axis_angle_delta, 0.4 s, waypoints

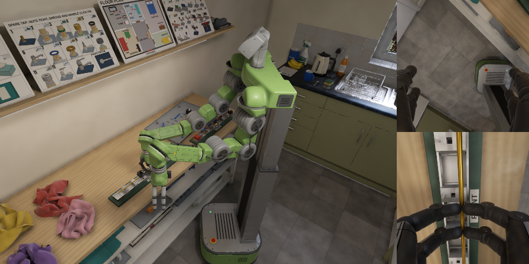R 581 62 921, -1 -1 -100, -77 64 0, 0, tips 18 -9 130, 18 8 130, -18 8 130, -18 -8 131. L 480 423 1146, 0 0 -100, 0 -100 0, 126, tips 18 74 147, 18 -74 147, -18 -74 147, -18 74 147. Base. Camera 390 1189 2068, -6 -80 -60, -100 4 5

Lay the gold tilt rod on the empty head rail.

right position: 0.2 0.6 -0.8; rotation: 0.81 -0.59 0.03 0.7; gripper: 0.0; thumb: 0.0 0.4 -0.2; index: 0.0 -0.8 -0.5; middle: 0.0 -0.9 -0.5; ring: 0.0 1.0 -0.6
left position: 0.0 -0.1 0.0
base: 0.0 0.0 0.0
